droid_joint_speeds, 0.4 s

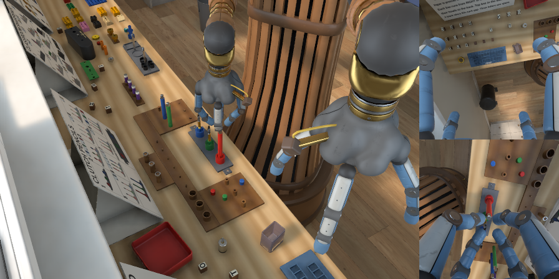R joints -75 3 51 97 -3 -99 91, 508 -28 188, 0 0 -100, 38 -92 0, 26, tips 0 -23 179, 22 0 179, 0 23 179, -22 0 179. L joints 7 52 3 62 -2 -113 80, 849 360 480, 0 0 -100, 0 -100 0, 195, tips 0 110 179, 110 0 179, 0 -110 179, -110 0 179. Torso joints 632. Camera 1302 361 1020, -61 -33 -72, -45 89 -2

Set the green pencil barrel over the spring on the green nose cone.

[0.05, -0.08, -0.06, 0.06, 0.06, -0.01, -0.65, 0.86, 0.000, 0.000, 0.000, 0.000, 0.000, 0.000, 0.000, 0.000, 0.000, 0.000, 0.000, 0.000, 0.00, 0.00, 0.00, 0.00, 0.00, 0.00, 0.00, 0.00, 0.000, 0.000, 0.000, 0.000, 0.000, 0.000, 0.000, 0.000, 0.000, 0.000, 0.000, 0.000, 0.000]
